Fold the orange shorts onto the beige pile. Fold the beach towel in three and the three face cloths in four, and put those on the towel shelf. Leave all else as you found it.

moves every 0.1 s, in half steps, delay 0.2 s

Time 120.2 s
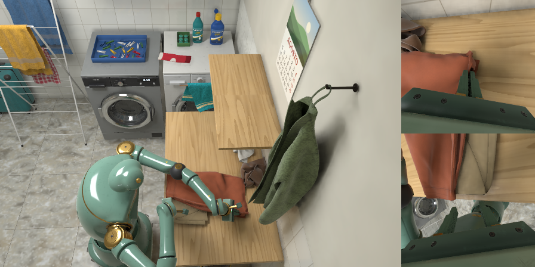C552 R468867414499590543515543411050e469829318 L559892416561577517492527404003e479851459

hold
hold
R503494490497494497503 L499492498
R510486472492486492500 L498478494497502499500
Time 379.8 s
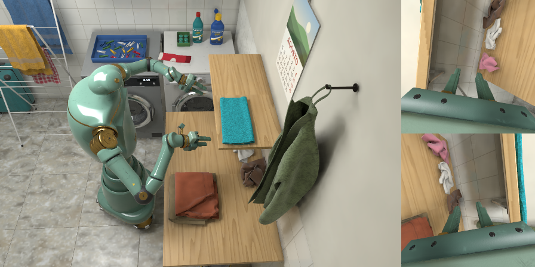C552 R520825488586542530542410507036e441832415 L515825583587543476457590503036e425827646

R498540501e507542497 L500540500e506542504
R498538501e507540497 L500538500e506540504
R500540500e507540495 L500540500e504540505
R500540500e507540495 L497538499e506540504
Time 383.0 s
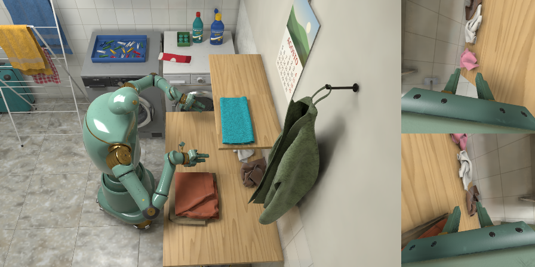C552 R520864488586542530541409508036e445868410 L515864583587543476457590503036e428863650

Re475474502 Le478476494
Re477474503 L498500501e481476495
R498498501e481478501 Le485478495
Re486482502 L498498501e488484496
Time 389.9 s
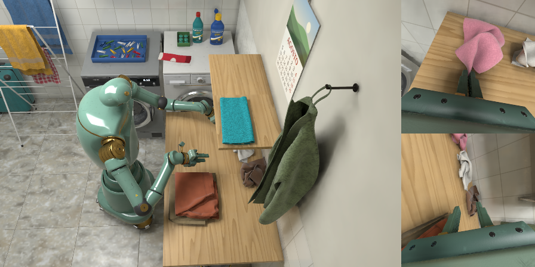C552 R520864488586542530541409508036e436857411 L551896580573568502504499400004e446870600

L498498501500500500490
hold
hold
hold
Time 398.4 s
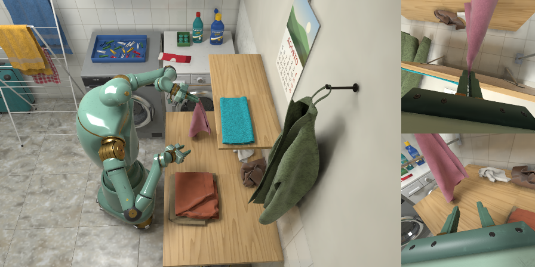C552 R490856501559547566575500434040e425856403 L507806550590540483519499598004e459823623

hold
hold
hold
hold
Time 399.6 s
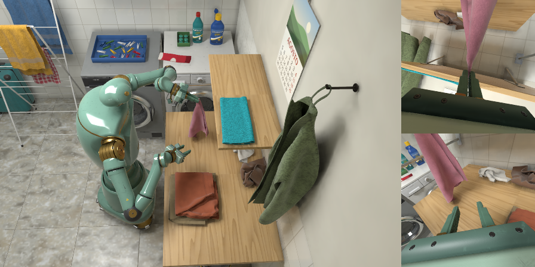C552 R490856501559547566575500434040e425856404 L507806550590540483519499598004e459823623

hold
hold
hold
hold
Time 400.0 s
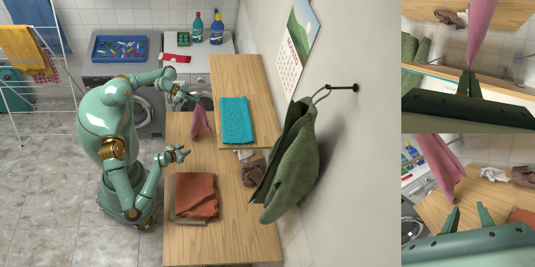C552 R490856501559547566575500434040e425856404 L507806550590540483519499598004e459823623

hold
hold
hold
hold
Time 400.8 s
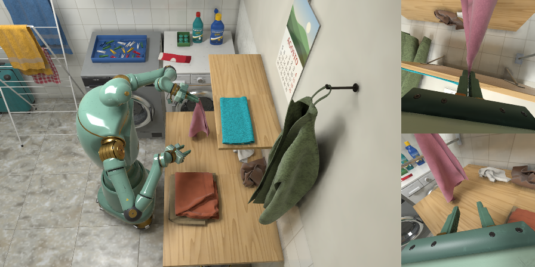C552 R490856501559547566575500434040e425856404 L507806550590540483519499598004e459823623

hold
hold
hold
hold
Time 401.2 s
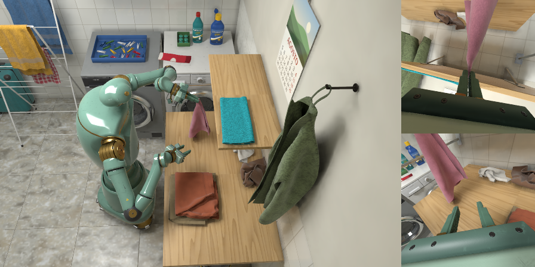C552 R490856501559547566575500434040e425856404 L507806550590540483519499598004e459823623

hold
hold
hold
hold
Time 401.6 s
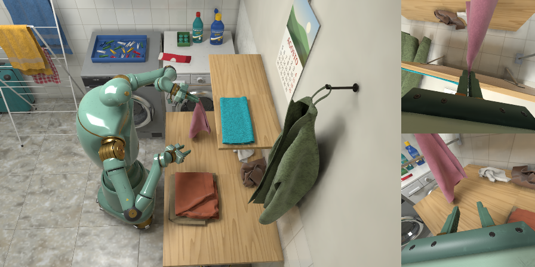C552 R490856501559547566575500434040e425856404 L507806550590540483519499598004e459823623

hold
hold
hold
hold
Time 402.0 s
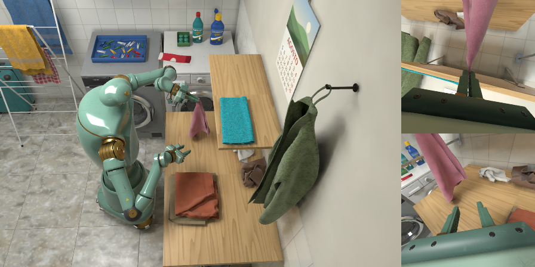C552 R490856501559547566575500434040e425856404 L507806550590540483519499598004e459823623

hold
hold
hold
hold
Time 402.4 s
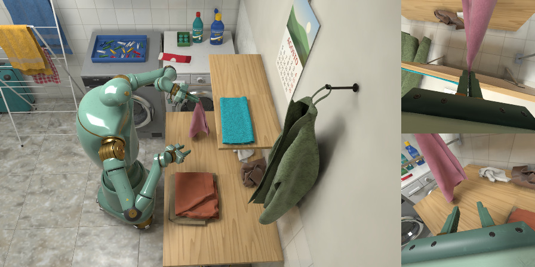C552 R490856501559547566575500434040e425856404 L507806550590540483519499598004e459823623

hold
hold
hold
hold
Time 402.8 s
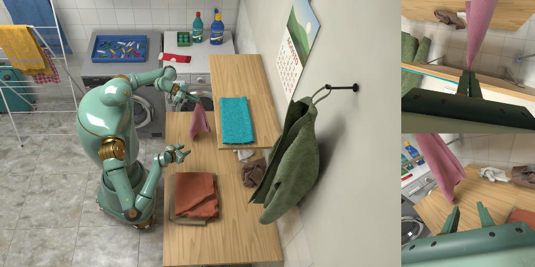C552 R490856501559547566575500434040e425856404 L507806550590540483519499598004e459823623

R502498504498494501503 L497498503502512499500
R503496507498486501500 L493496505502522499500
R503494512496484502495 L492494508500526500500
R502494510496484502494 L492494508500526500500
R503494507498482501500 L492494506500526500500
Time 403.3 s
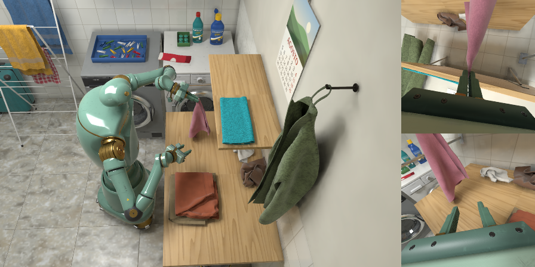C552 R490856501555547569578499437043e426855403 L507806551588540476527499596004e457825625

R505494507498482501500 L492496506500526500500
R503494507496482502500 L492498506500528500500
R503494507496484502500 L492496508499528498500
R503494507498484501503 L490496508499526498500
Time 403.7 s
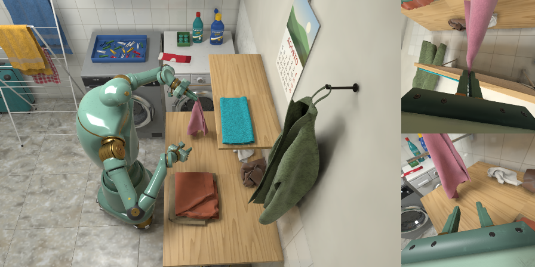C552 R491855503546549574585499448037e430852404 L506805552582541460544499590004e452828632

R503492507498482501497 L488496507500526500500e479520517
R503492507496482502500 L488494507500526500500
R503494507496484502500 L490494506500528500500
R503494507498484501500 L490496508500528500500
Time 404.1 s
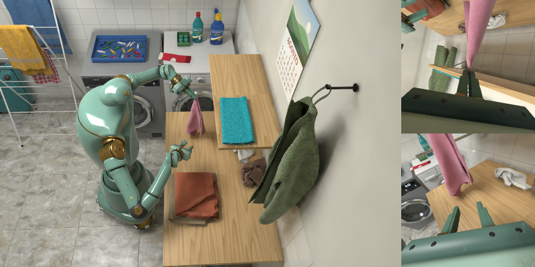C552 R491854505536551578591498459034e434851405 L504805553573540445560499580004e447832637

R503494507498482501500 L490494508500526500500
R503494507496482502500 L490494508500526500500
R502494506496484502503 L490496508500526500500
R503494507498484501500 L489498509500526500500
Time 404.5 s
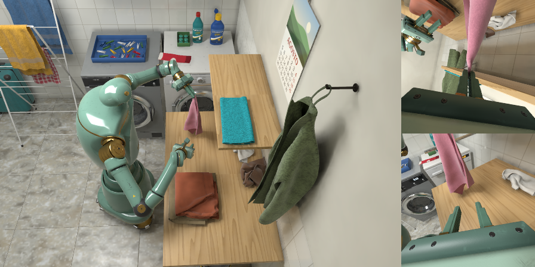C552 R492853506525553581596498471034e438850407 L502804554561540432574499567004e444834640

R503494507498482501495 L489496509500526500500
R503492507496482502500 L489494509500528500500
R501492508496484502500 L489496509500528500500
R503494507496484502500 L489496509500526500500
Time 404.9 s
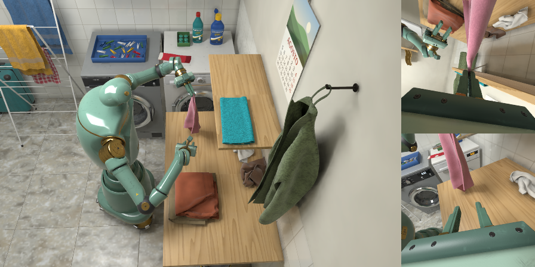C552 R493852508515555582599499483031e442849410 L500803556548541422586499552004e442836641

R502494506498484501500 L489496509500524500500e510510487
L492496506500516500500
R499498503500496500500
hold
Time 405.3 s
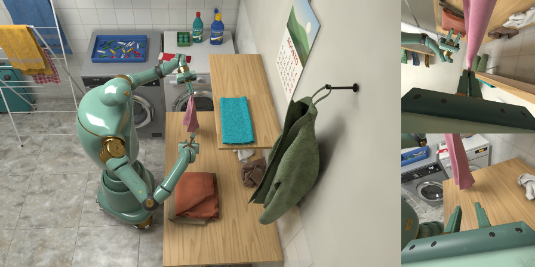C552 R493850509503557582600499497031e448847414 L498802558531540414594499533004e444837639

hold
hold
R499500498
L500500500
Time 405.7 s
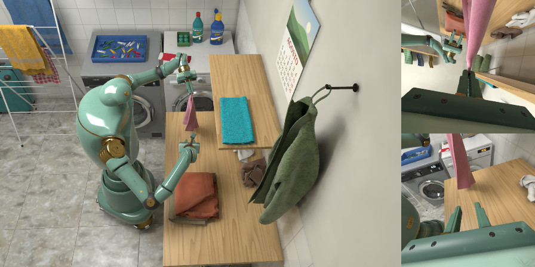C552 R493850509502557582600499497031e448847414 L498802558530541414595499532004e444837639

hold
hold
L497500499
hold
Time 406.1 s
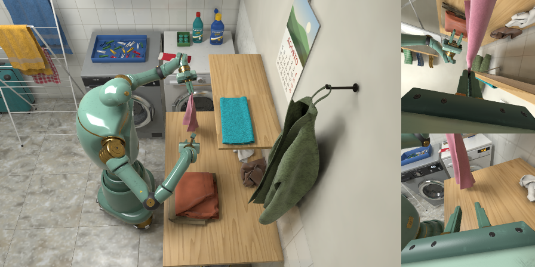C552 R493850509503557582600499497031e448847414 L498802558530541414595499533004e444837639

hold
hold
hold
hold
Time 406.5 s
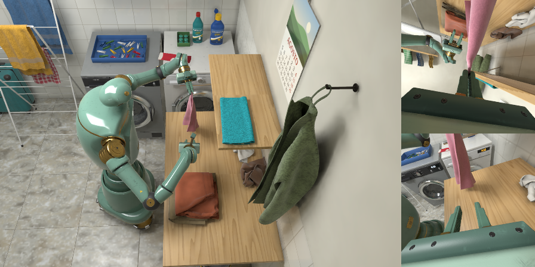C552 R493850509503557582600499497031e448847414 L498802558530541414595499533004e444837639

hold
hold
hold
hold
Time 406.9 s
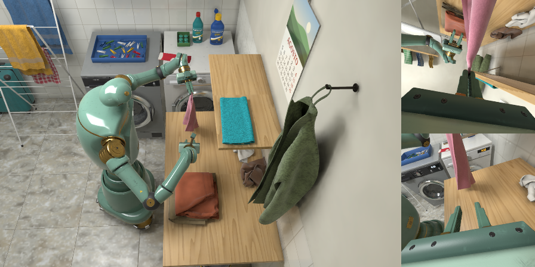C552 R493850509503557582600499497031e448847414 L498802558530541414595499533004e444837639

hold
hold
hold
hold
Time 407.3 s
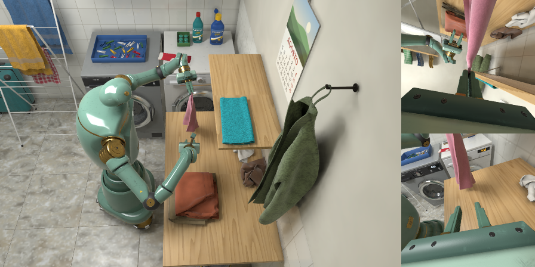C552 R493850509503557582600499497031e448847414 L498802558530541414595499533004e444837639

hold
hold
hold
hold
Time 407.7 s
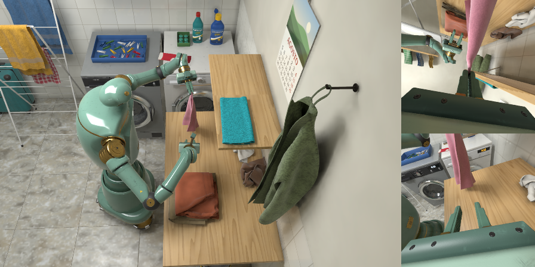C552 R493850509503557582600499497031e448847414 L498802558530541414595499533004e444837639

hold
hold
hold
hold
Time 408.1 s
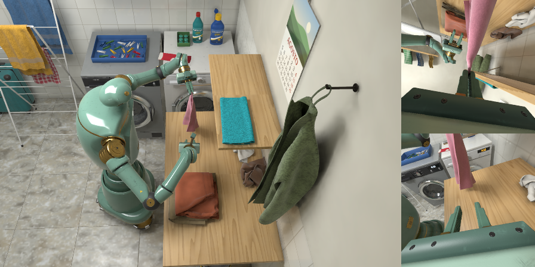C552 R493850509503557582600499497031e448847414 L498802558530541414595499533004e444837639

hold
hold
hold
hold
hold
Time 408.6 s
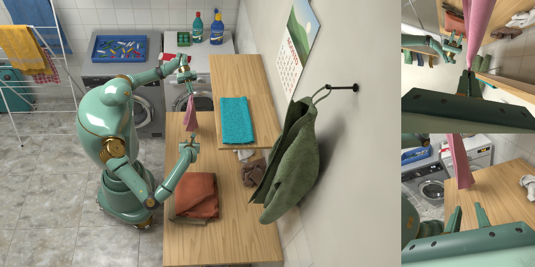C552 R493850509503557582600499497031e448847414 L498802558530541414595499533004e444837639

hold
hold
hold
hold
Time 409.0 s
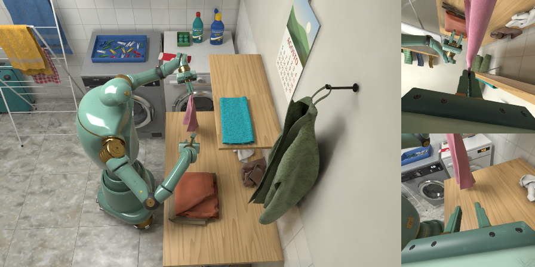C552 R493850509503557582600499497031e448847414 L498802558530541414595499533004e444837639

hold
hold
hold
hold
hold
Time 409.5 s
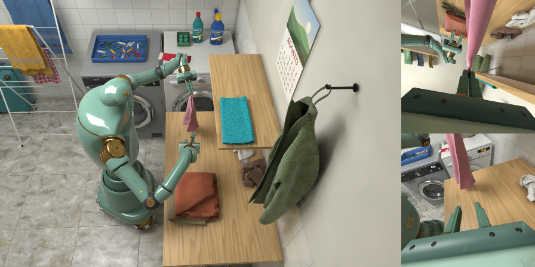C552 R493850509503557582600499497031e448847414 L498802558530541414595499533004e444837639

hold
hold
hold
hold
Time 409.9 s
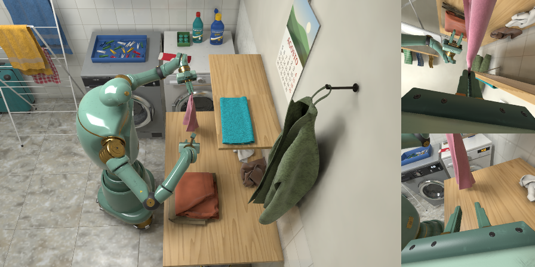C552 R493850509503557582600499497031e448847414 L498802558530541414595499533004e444837639

hold
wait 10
R492500512500514500500
R485502521500530500500
R480502525500534500500
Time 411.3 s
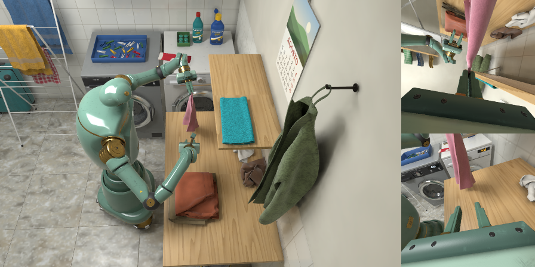C552 R493850509504557582600500496031e447847414 L498802558530541414595499533004e444837639

R480502525502536499505
R479502524502534499500
R478502524500534500497
R479500524500534500500
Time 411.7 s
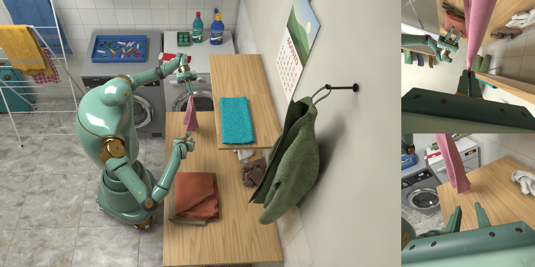C552 R490851514522557579597499474036e445848412 L498802558530541414595499533004e444837639

R479498524502534499500
R479500524502536499500
R482500525500536500500
R492504527496534495500e540522566
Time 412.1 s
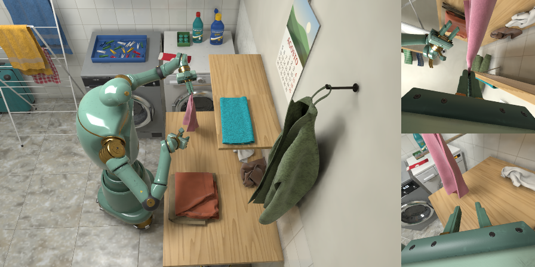C552 R486851519541556572587499451033e447850415 L498802558530541414595499533004e444837639

R502508532492534492504e545522583
R505508533490534491500e544516592
R505508533490536491500
R504510531490536491497
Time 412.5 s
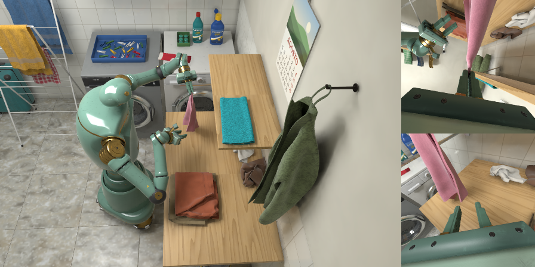C552 R485852525559556558572496431035e455854428 L498802558530541414595499533004e444837639

R504512531487534490500
R502512532487534490500
R501508530488532492500
R499504518493520494500
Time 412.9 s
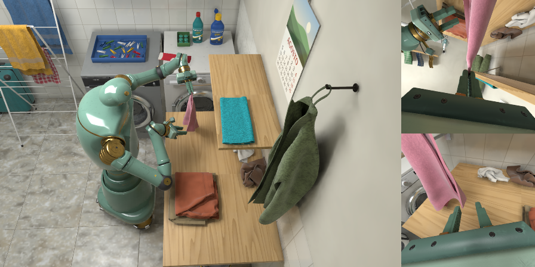C552 R487854532575555536551486415034e461858449 L498802558530541414595499533004e444837639

R499502507e495508526
Re503498503
hold
hold
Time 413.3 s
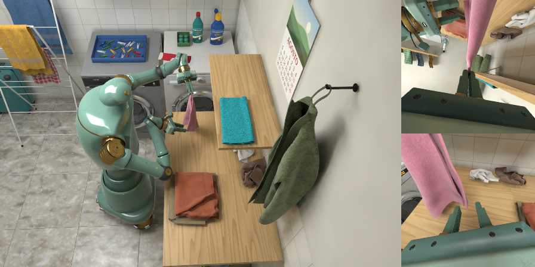C552 R487855536582552522537479410034e459863464 L498802558530540414595499533004e444837639

hold
hold
hold
hold
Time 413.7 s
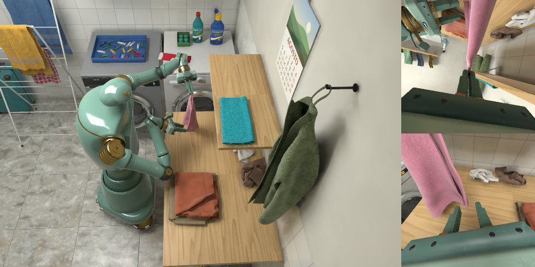C552 R487856536582553522537479410034e460863464 L498802558530541414595499533004e444837639

hold
hold
hold
hold
hold
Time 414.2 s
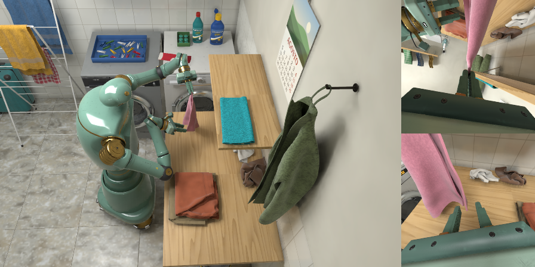C552 R487856536582553522537479410034e460863464 L498802558530541414595499533004e444837639

hold
R510508503500500500503
R521516504500500500496
R526518506
R525516509500500500493
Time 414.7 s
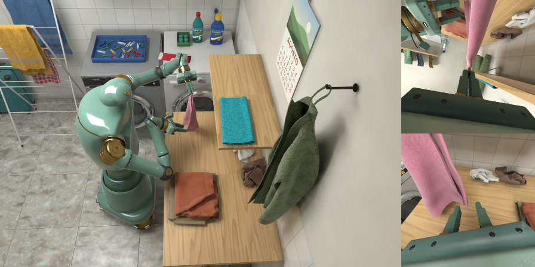C552 R488856536582553522537479410035e460862463 L498802558530541414595499533004e444837639

R525518509
R523516508e510478487
R514510503
hold
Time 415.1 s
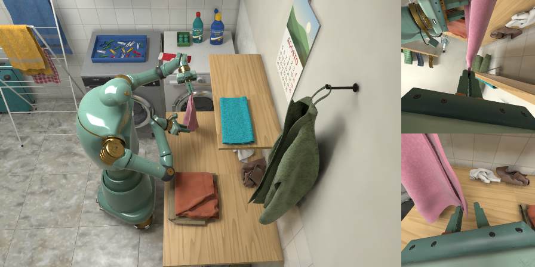C552 R494860538582553521537479409028e463858460 L498802558530541414595499533004e444837639

hold
R498498501500500500491
hold
hold
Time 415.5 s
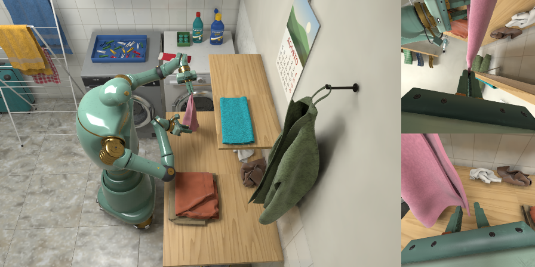C552 R496862538582553521537479410028e464855459 L498802558530541414595499533004e443837639

hold
R498500501500500500491
hold
hold
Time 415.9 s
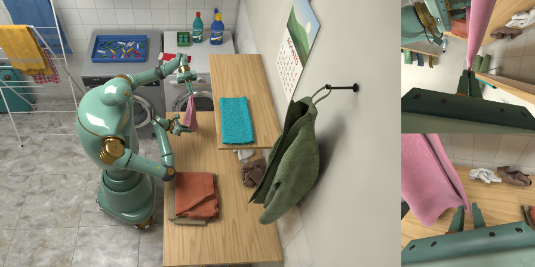C552 R496862538582553521537479409019e464856459 L498802558530541414595499533004e443837639

R499498498
R499498498500500500495
R499498498500500500495
hold
